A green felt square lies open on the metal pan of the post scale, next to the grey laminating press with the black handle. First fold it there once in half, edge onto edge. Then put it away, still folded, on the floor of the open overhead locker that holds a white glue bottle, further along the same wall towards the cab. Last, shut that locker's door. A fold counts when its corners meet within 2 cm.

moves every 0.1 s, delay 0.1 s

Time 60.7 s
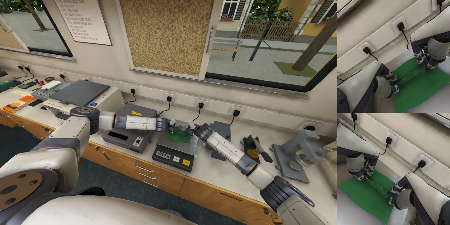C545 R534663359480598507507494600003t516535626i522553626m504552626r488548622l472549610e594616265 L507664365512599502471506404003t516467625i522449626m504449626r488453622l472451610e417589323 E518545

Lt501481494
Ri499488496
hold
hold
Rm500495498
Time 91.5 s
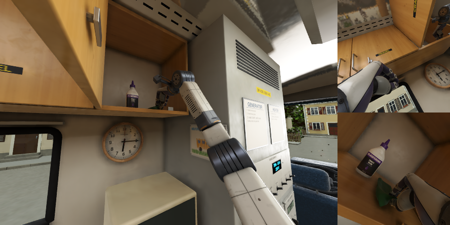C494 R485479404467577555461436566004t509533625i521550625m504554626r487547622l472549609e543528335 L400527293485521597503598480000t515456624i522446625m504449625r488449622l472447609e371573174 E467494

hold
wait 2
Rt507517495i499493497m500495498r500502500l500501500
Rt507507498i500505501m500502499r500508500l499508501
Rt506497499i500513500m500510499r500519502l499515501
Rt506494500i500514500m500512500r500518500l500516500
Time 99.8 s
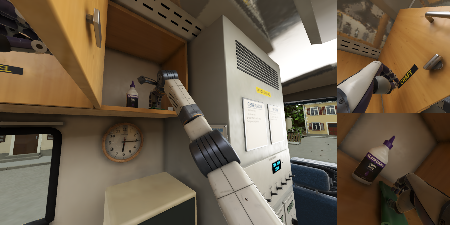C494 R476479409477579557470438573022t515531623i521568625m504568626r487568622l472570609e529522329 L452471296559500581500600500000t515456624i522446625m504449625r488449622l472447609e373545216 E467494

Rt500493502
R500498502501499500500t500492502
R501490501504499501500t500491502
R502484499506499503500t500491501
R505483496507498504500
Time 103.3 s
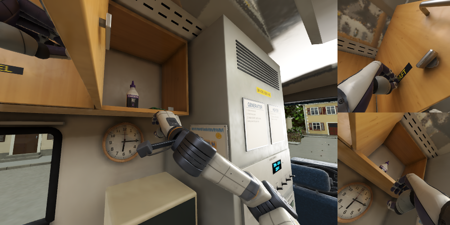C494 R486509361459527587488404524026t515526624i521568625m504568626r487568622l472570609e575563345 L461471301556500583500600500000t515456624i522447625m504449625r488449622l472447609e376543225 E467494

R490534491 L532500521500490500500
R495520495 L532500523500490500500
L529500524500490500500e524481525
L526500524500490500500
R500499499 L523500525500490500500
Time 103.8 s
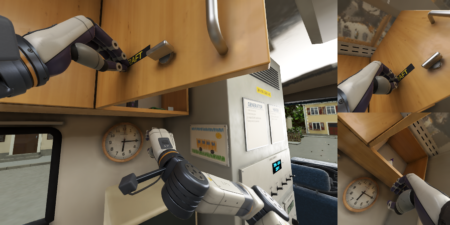C494 R482521357460527587489404525026t515526624i521568625m504568626r487568622l472570609e571568346 L477471314539500592500600500000t515456624i521446625m504449625r488449622l472447609e389533241 E467494

L521500527500489500500
L519500529500489500500e528486521
L518501532500490500500e529487519
L516501532500490500500i500503499
L514501533500490500500
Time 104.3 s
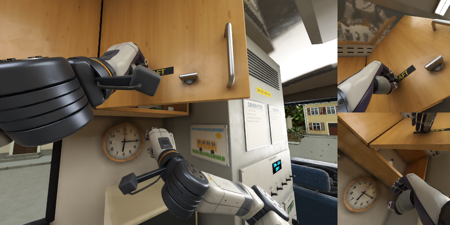C494 R482521357460527587489404525026t515526624i521568625m504568626r487568622l472570609e571568346 L485471328523500597500600500000t515456624i521447625m504449625r488449622l472447609e401527251 E467494

L512500533500490500500t500497498
L508500534500490500500i500502499
L506500534500489500500e528495514
L503500535500490500500e528495513
L502500535500490500500e528492508
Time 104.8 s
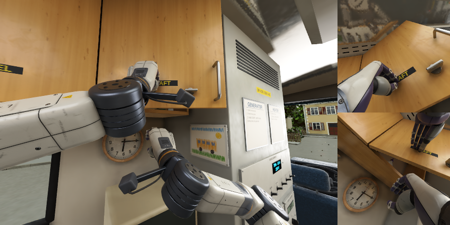C494 R483521357460527587489404525026t515526624i521568625m504568626r487568622l472570609e571568346 L489471345504500600500600500000t515457624i521447625m504450625r488449622l472447609e416524260 E467494

L500501534500490500500t501496499e528487502
L498500531501490500500e529484498
L497499523501493500500e523488498
L497499516500495500500e517493499
L496500513500496500500i499503499e513496500
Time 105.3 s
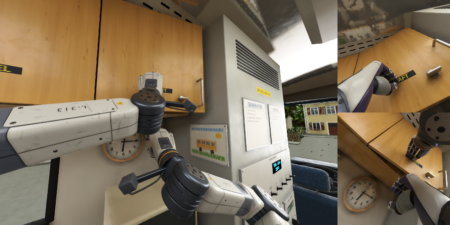C494 R482521357460527587489404525026t515526624i521568625m504568626r487568622l472570609e570568346 L488471361489500599500600500000t515456624i521446625m504449625r488449622l472447609e430519262 E467494

L495500513500496500500e513497501
L495500513500496500500e512500503
L496500513500496500500e511502505
L497501513500496500500i500503499
L496500513500496500500
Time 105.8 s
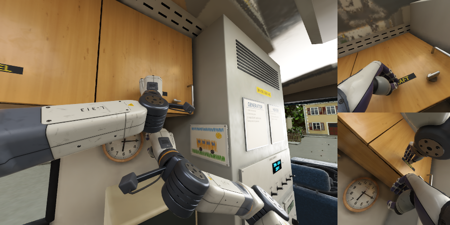C494 R483521357460527587489404525026t515526624i521568625m504568626r487568622l472570609e570568346 L485471368481500598500600500000t515457624i521446625m504449625r488449622l472447609e437518264 E467494

L495500513500496500500
L494500512500496500500
L497500507
hold
L499501502
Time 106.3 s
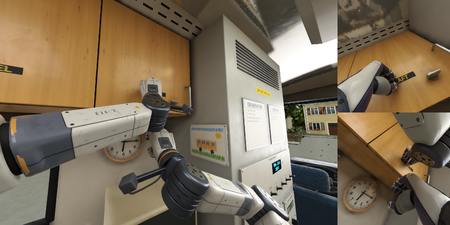C494 R482521357460527587489404525026t515526624i521568625m504568626r487568622l472570609e570568347 L483471372476500597500600500000t515457624i521446625m504449625r488450621l472447609e441520267 E467494

hold
hold
L505506492498501500500
L512511482497502499500e489493490
L517514473496504499500e487490488
L519514469496504499500e488490488
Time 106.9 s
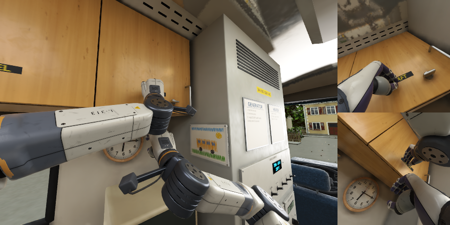C494 R483521357460528587489404525026t515526624i521568625m504568626r487568622l472570609e571568346 L487474367478503598500600497000t515457624i521446625m504449625r488449622l472447609e439519264 E467494

L519514470496504499500e490492489
L517512475496503499500e495490488
L510508486497502500500e499492490
hold
hold
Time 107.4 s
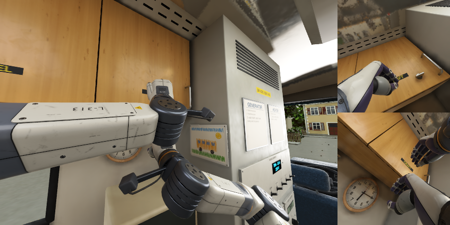C494 R483521357460527587489404525026t515526624i521568625m504568626r487568622l472570609e571568347 L495480356484508598501600492000t515457624i521446625m504449625r488449622l472447609e435514259 E467494

Li500502500
hold
hold
hold
hold
Li500503499
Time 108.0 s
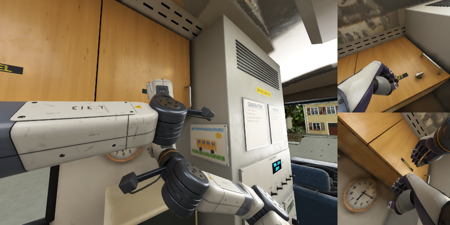C494 R483521357460527587489404525026t515526624i521568625m504568626r487568622l472570609e570568346 L495480356484509598501600491000t515457624i521446626m504449625r488449622l472447609e435514259 E467494

hold
hold
hold
hold
hold
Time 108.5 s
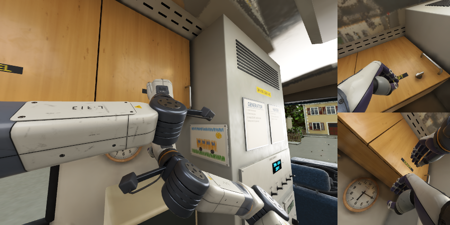C494 R483521357460527587489404525026t515526624i521568625m504568626r487568622l472570609e571568346 L494480356484509598501600491000t515457624i521447626m504449625r488449622l472447609e435514259 E467494

hold
hold
hold
hold
hold
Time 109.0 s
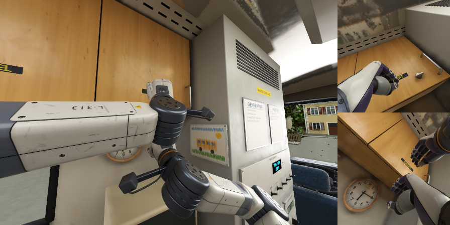C494 R482521357460527587489404525026t515526624i521568625m504568626r487568622l472570609e571568346 L494480356484509598501600491000t515457624i521447626m504449625r488449622l472447609e435514259 E467494

done
